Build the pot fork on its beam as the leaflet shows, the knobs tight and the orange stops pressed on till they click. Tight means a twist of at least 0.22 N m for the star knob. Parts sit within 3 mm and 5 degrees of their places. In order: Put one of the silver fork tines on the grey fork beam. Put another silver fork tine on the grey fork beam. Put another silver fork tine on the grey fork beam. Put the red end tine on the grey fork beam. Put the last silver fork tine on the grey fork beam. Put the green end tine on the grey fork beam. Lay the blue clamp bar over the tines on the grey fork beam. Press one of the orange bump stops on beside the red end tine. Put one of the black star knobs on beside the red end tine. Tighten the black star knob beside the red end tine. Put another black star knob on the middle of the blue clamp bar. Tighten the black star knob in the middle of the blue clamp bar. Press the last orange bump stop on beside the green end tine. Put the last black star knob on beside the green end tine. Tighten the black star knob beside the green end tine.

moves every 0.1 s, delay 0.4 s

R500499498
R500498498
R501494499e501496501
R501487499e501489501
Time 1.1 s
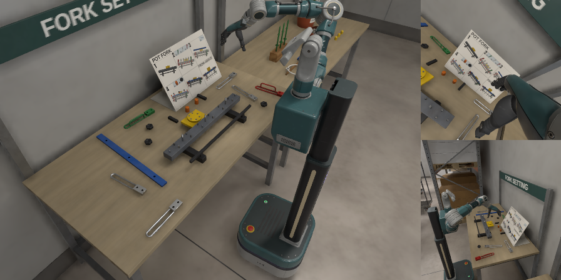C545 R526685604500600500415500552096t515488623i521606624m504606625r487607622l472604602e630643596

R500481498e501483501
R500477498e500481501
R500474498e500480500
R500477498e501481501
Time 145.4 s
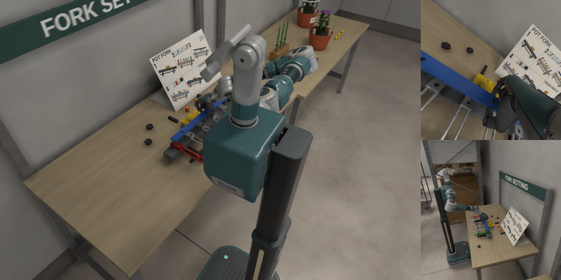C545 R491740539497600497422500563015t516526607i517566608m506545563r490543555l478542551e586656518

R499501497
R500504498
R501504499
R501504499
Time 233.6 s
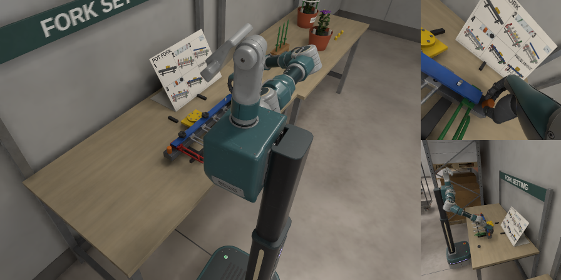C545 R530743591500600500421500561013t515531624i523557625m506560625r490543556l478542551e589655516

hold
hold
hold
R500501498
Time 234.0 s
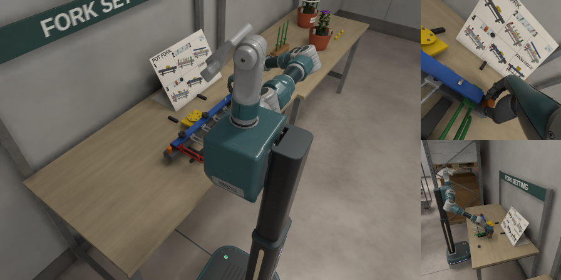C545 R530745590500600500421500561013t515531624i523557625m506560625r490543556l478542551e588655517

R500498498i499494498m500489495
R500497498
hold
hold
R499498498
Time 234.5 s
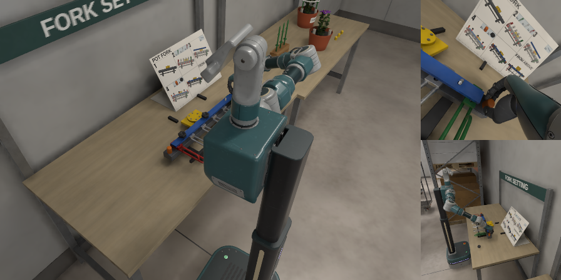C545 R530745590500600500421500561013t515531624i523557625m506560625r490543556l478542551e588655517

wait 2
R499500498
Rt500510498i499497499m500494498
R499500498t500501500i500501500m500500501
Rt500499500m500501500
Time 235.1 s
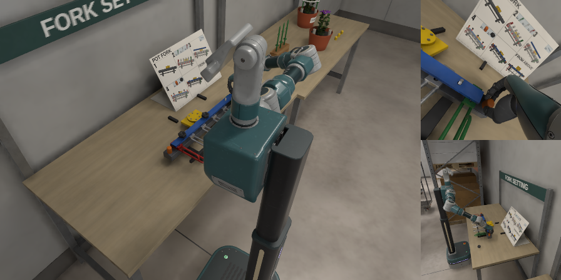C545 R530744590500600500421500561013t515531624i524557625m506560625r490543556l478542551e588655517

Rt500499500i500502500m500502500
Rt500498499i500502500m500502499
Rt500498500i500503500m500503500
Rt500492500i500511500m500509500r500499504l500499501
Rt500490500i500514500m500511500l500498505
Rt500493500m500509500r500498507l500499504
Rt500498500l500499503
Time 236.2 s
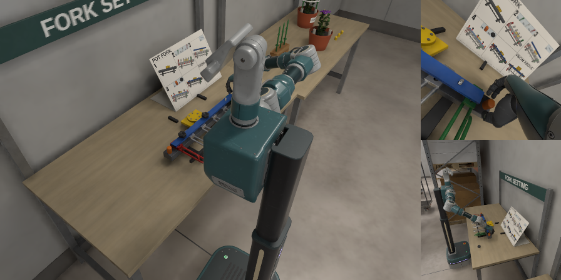C545 R530745590500600500421500561038t515519625i524572625m506573625r490541560l478540555e588655517

Rl500500502
Rl500500502
hold
R500493498
R500482498
R503477498500499500500t500499500i500501500m500501500
R509482499500498500500
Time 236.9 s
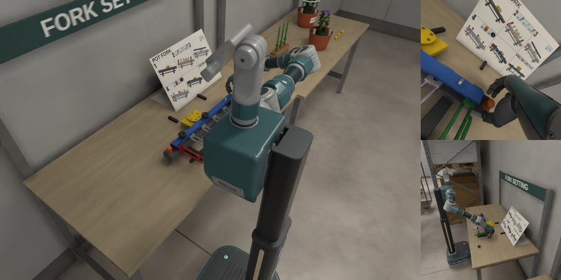C545 R530745590500600500421500561039t515520625i524574625m506574625r490541566l478540559e588655517

R521490502500496500500t500497500i500503500m500503500
R536496505500494500500m500503500
R547504503500493500500t500496500i500503500m500504500
R552514496500492500500i500502500
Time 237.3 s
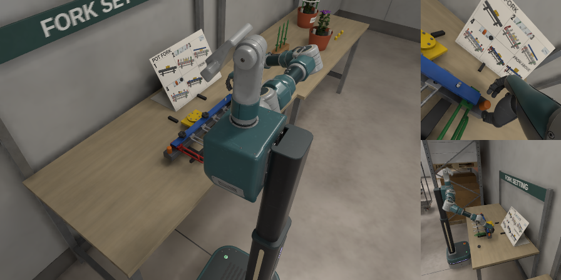C545 R530739591500600500420500561040t515520625i524574625m506574625r490541566l478540559e590654515

R552521489500492500500t500497500i500503500m500502500
R551524486500493500500i500502500
R543521487500494500500m500501500
R532516490501495500500e503519495
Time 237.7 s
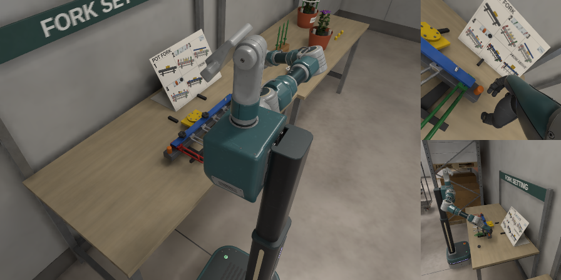C545 R544738592500600500416500554046t515517625i524577625m506578625r490541566l478540559e594654513

R518509493e504516496
R507503496500499500500e499509501
R501500497e497504503
hold
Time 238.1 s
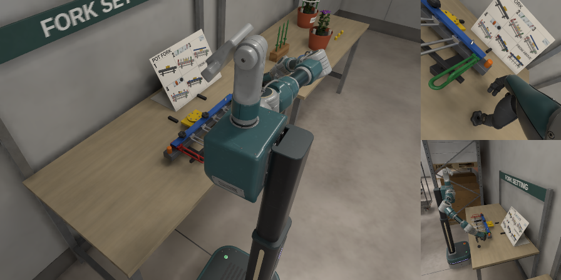C545 R565748588500600500411500545051t514514625i524580625m506580625r490541566l478540559e596656510

hold
hold
hold
Re500508500
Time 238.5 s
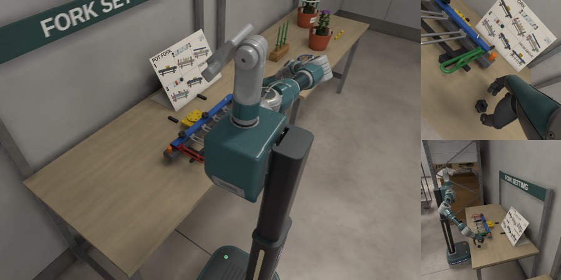C545 R570750587499600500410499543051t515514625i524580625m506580625r490541566l478540559e598661508

Re503516496
Re503517495
Re502517495
Re502518494
Re501520494
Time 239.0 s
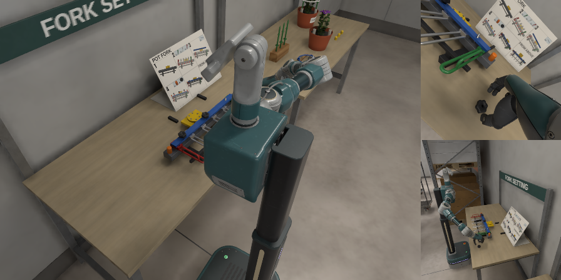C545 R570750587500600500410500543051t515514625i524580625m506580625r490541566l478540559e599662508

Re499520496
Re498521496
Re497522496
Re496523496
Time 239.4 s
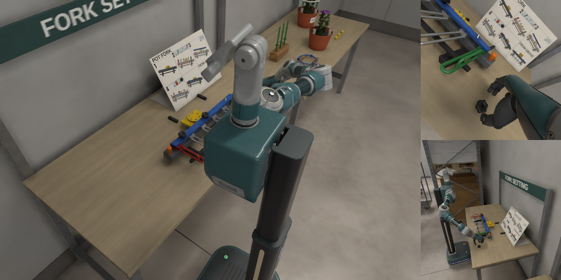C545 R570750587500600500410500543051t515514625i524580625m506580625r490541566l478540559e601668504

Re494523497
Re493522498
Re491523499
Re489524499
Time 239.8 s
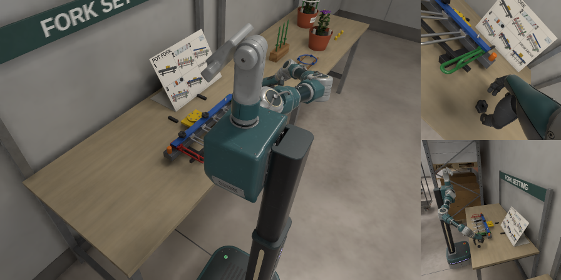C545 R570750587500600500410500543051t515514625i524580625m506580625r490541566l478540559e601677501

Re488523499
Re487521501
R500506500500500499500
R501515501e488509508
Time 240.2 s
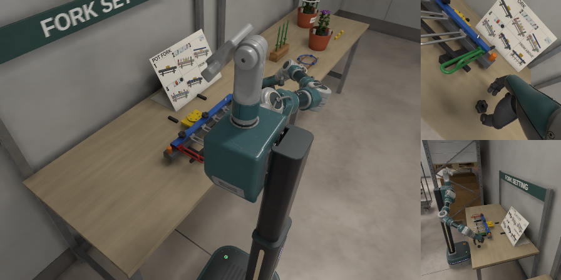C545 R570750587500600500410500543051t515514625i524580625m506580625r490541566l478540559e600686499

R502518501499499499500e487506508
R501518499
R500514499
R500511498
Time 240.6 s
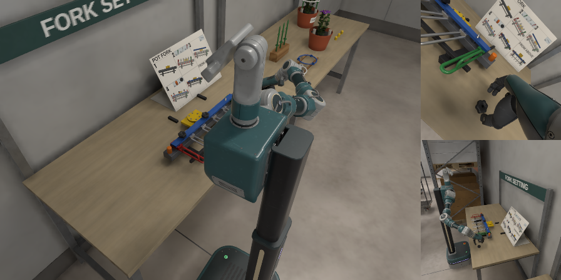C545 R570751587500600500410500543051t515514625i524580625m506580625r490541566l478540559e595694498

R500506498
hold
R499499499
Rt500502500i500498500m500498500
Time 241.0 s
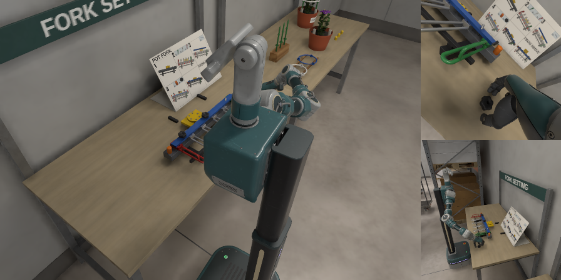C545 R571759587501600499409501542051t515514625i524580625m506580625r490541566l478540559e592697500

Rt500505500i500495500m500495500
Rm500495500
Rt500505500i500495500m500495500
Rt500505500i500495500m500495500
Rt500505500i500495500m500495500
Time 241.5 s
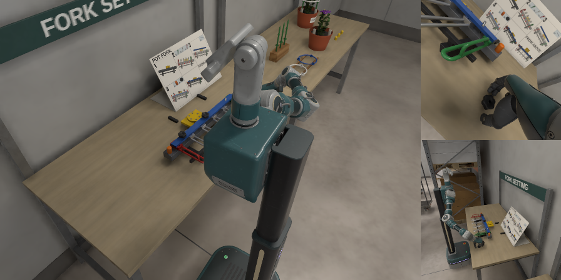C545 R571761587501600499409501542051t515514625i524580625m506580625r490541566l478540559e591698500

Rt500505500i500495500m500495500
Rt500505500i500495500m500495500
Rt500505500i500495500m500495500
Rt500502500i500499500m500499500
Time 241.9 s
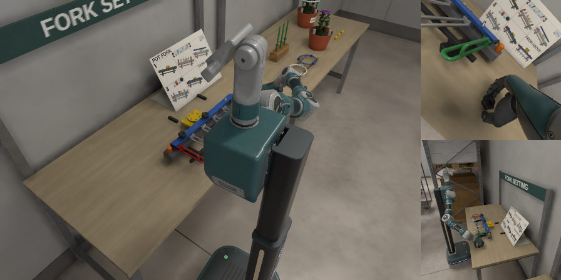C545 R571761587501600499409501542038t515520625i524573625m506573625r490541566l478540559e591698500

Rt501508498i499498499m500497499l501500499
Rt501514496i499495498m500495497r500500497l501500497
Rt501516495i499493498m499493497
Rt501514496r500500497
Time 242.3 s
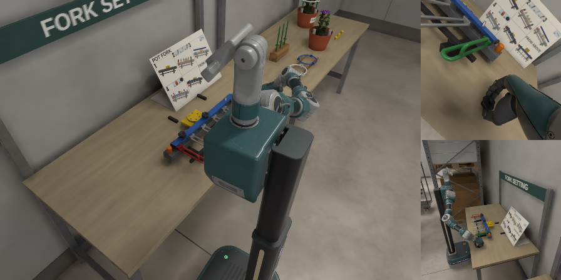C545 R571761587501600499409501542029t515524625i524568626m506568626r490541566l478540559e591698500

Rt501514497i499492499m499492498r500500497l500500498
Rl500500498
Rr500500497l500500498
Rt501515496r500500497l500501498
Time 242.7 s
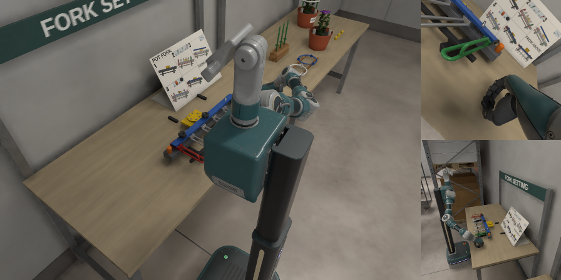C545 R571761587501600499409501542027t515526624i524568625m507568625r490541563l479540557e591698500

hold
Rr500501497l500501498
R500493498
R500486498
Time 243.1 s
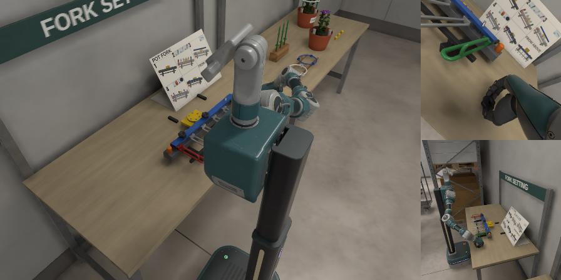C545 R571761587501600499409501542027t515525624i523568626m506567625r490540560l479540554e591698500

R499480499i499493498r499501499l500501499
R499478499
R500484498
R500493498r500502499l500500499
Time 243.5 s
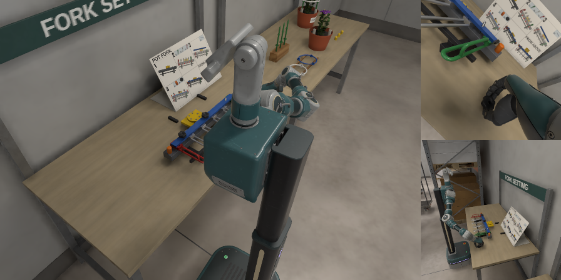C545 R571760587501600499409501542027t515525624i523568626m506568625r490541557l478541552e591697500

hold
hold
hold
hold
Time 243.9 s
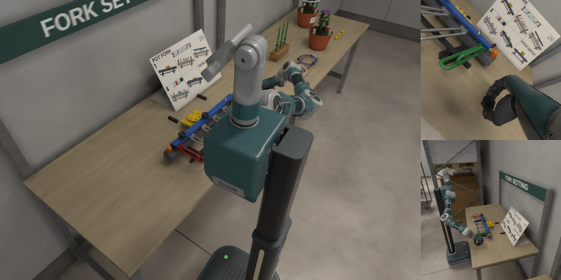C545 R571752588501600499409501542027t515525624i523568626m506568625r490542556l478542551e594695499

R497486498
R493472497
R481461493501499500500
R467458489
R453464486500499500500
